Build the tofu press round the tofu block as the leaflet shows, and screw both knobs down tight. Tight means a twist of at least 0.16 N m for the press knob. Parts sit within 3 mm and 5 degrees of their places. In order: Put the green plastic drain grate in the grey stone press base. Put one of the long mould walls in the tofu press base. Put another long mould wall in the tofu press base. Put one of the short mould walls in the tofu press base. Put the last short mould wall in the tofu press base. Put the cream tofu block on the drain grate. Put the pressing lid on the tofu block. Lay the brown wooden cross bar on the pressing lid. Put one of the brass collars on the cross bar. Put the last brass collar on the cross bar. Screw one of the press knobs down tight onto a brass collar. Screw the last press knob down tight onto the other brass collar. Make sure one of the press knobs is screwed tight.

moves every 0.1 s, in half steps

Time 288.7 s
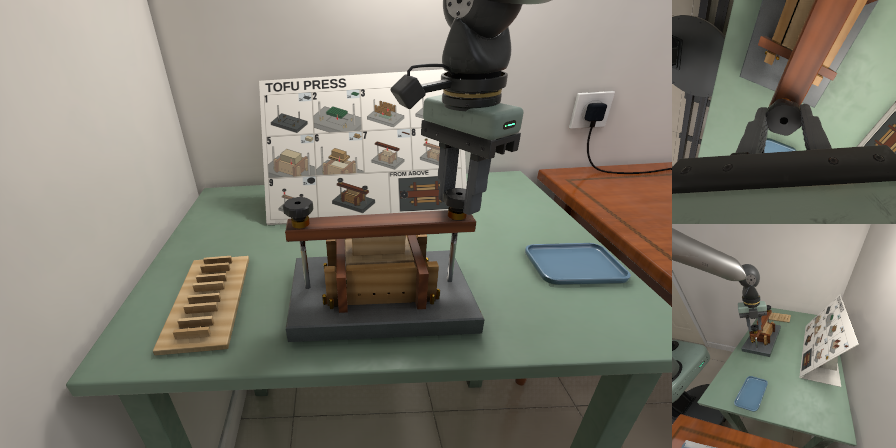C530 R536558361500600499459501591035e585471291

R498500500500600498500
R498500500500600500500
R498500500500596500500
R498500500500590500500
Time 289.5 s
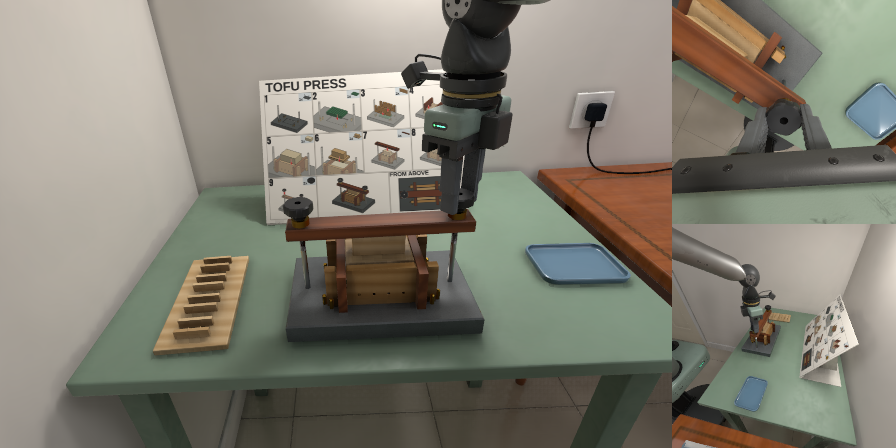C530 R536558361499600499574501567035e583470290

R500500500500536500500
R500500500500526500500
R500500500500524500500
R498500500500522500500
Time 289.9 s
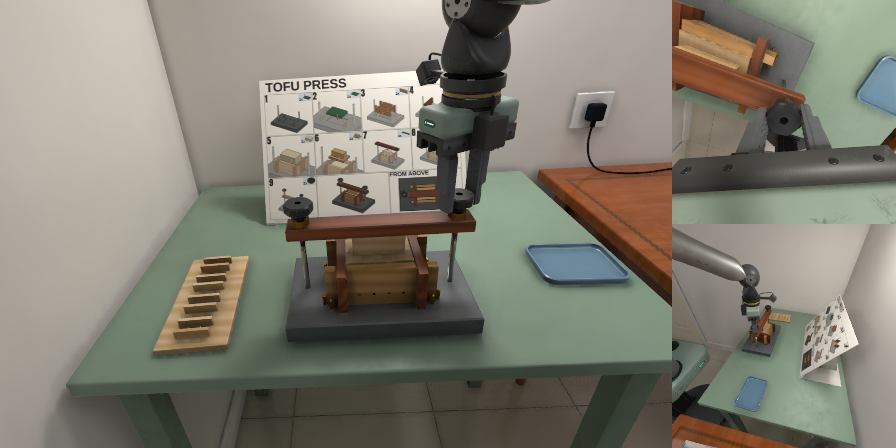C530 R536558360499600499590501543035e583470290

R498500500500522500500
R498500500500522500500
R498500500500522500500
R498500500500522500500
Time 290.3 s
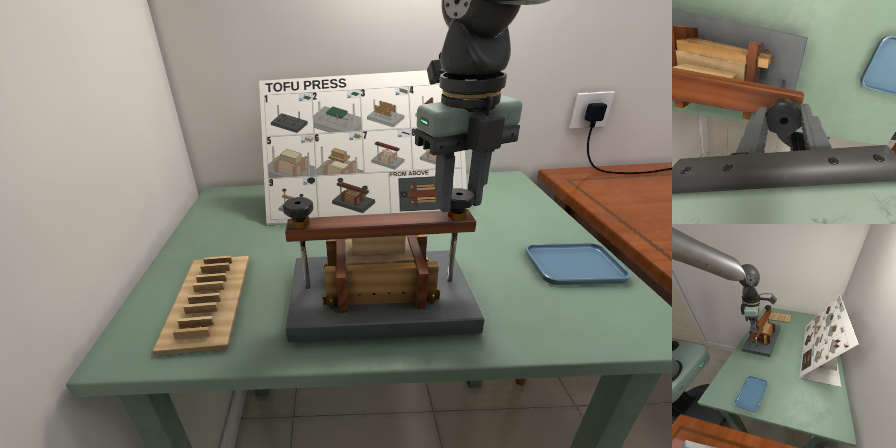C530 R536558360499600499596501527035e583470289

R498500500500522500500
R498500500500522500500
R498500500500522500500
R498500500500522500500
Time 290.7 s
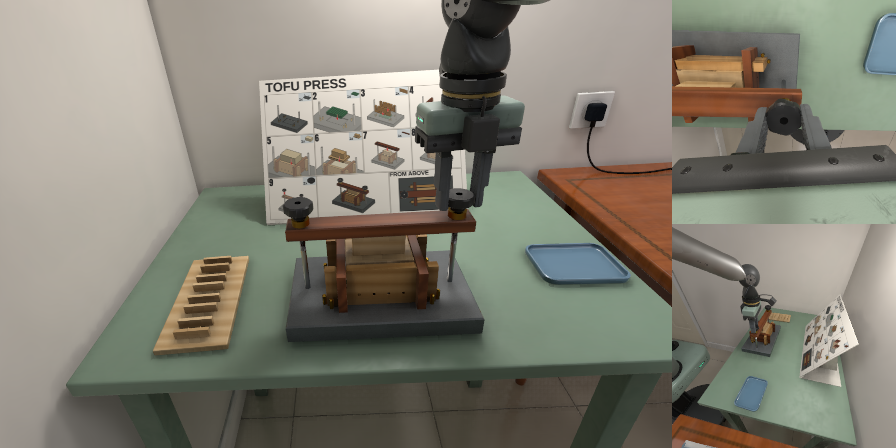C530 R536558360499600499599501510035e583470289

R498500500500522500500
R498500500500522500500
R498500500500522500500
R498500500500522500500
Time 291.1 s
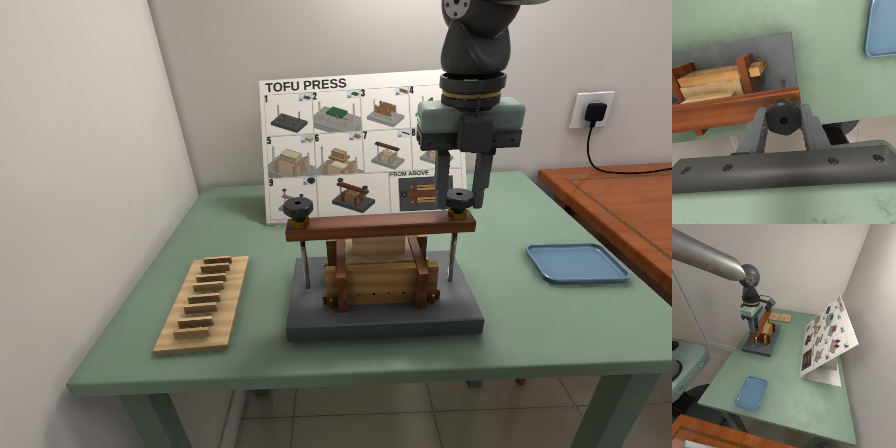C530 R536558360499600500600501493035e582470289

R498498500500522500500
R498498500500522500500
R498498500500522500500
R500500500500522500500
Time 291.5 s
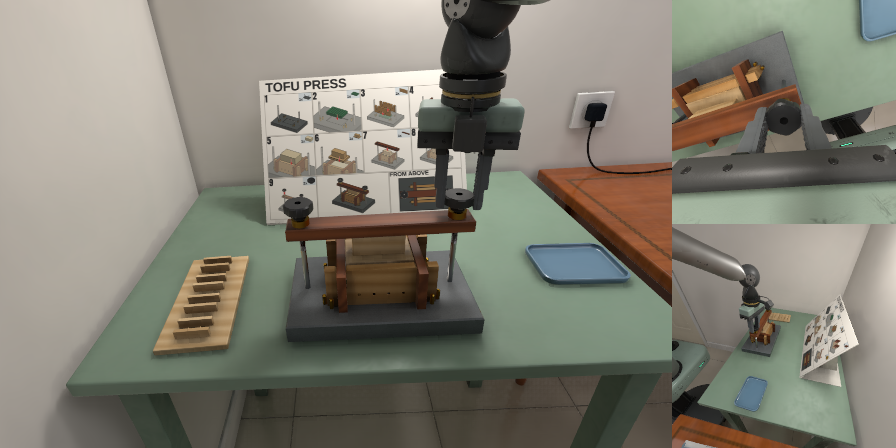C530 R536558360499600500597501476035e582470289

R500500500500522500500
R500500500500524500500
R500500500500524500500
R500500500500522500500
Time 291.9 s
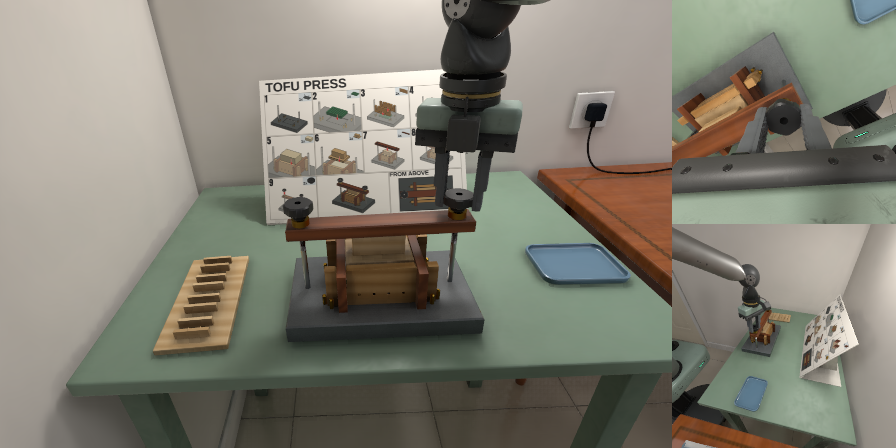C530 R536558360499600500591501459035e582470289

R500498500500522500500
R498498500500522500500
R500500498500522500500
R500500500500522500500
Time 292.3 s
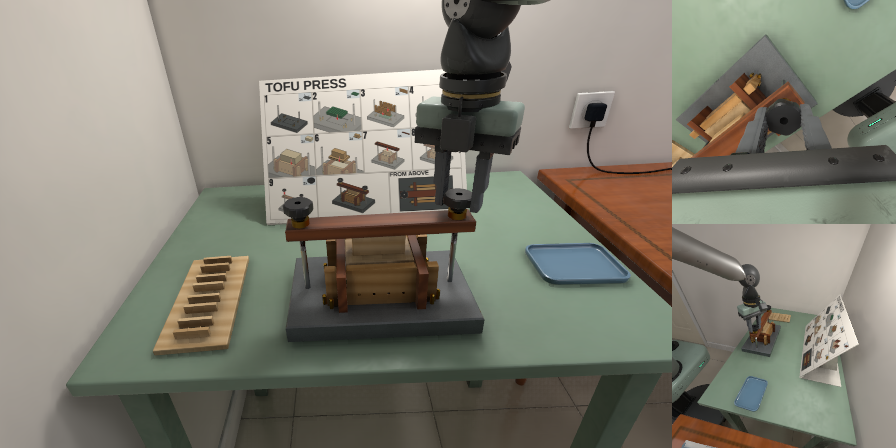C530 R536558360499600500584501446035e582470289

R500500500500522500500
R500500500500522500500
R500500500500522500500
R500498500500522500500
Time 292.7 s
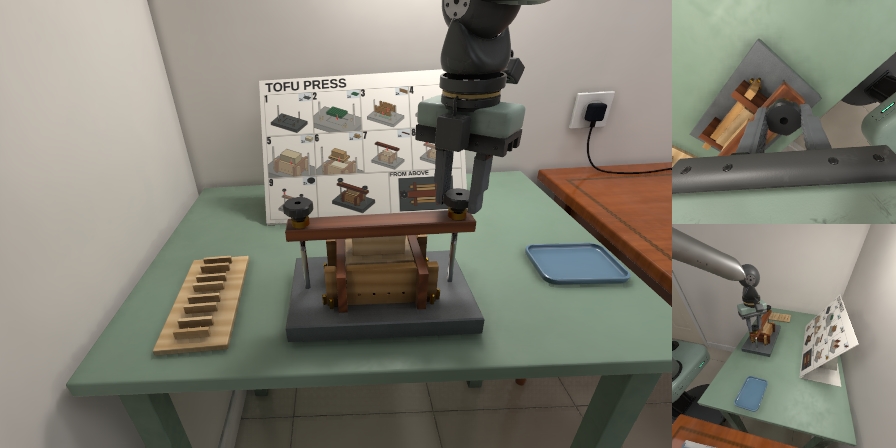C530 R536558360499600501572501430035e582470289

R500498500500524500500
R498498500500524500500
R500498500500522500500
R500500502500522500500
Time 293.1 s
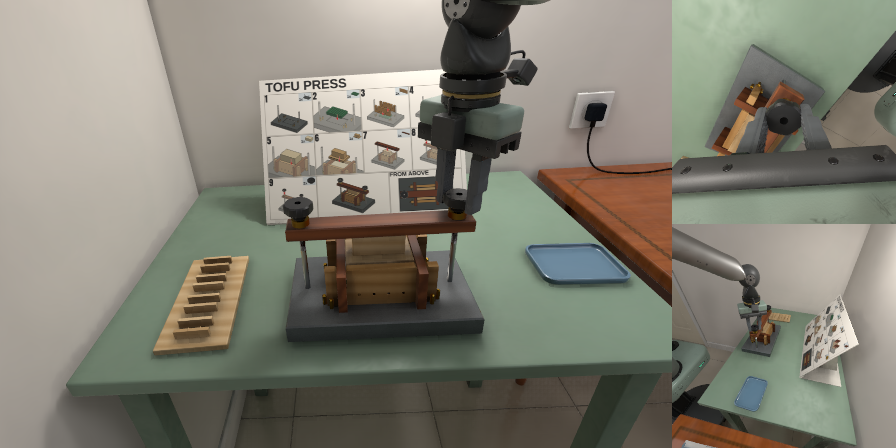C530 R536558360499600501560501420035e581470289

R500500502500522500500
R498500501500522500500
R498500500500522500500
R498500500500522500500
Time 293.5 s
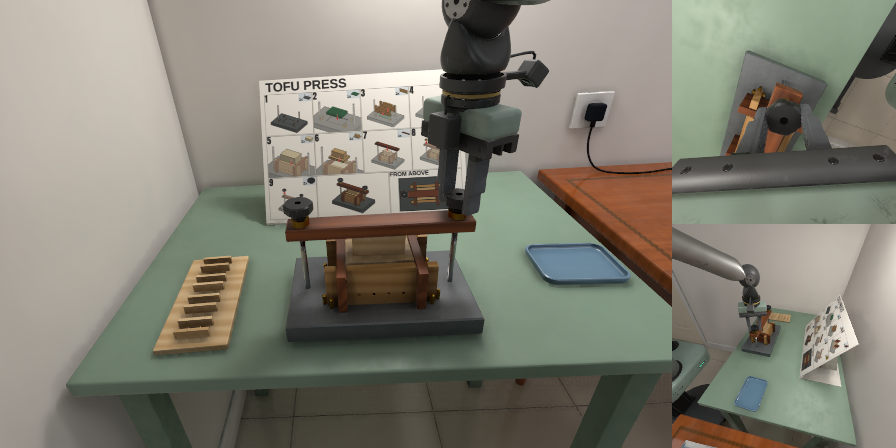C530 R536558360499600501545501411035e581470288

R500500500500522500500
R500500500500522500500
R500500500500516500500
R500500500500498500500
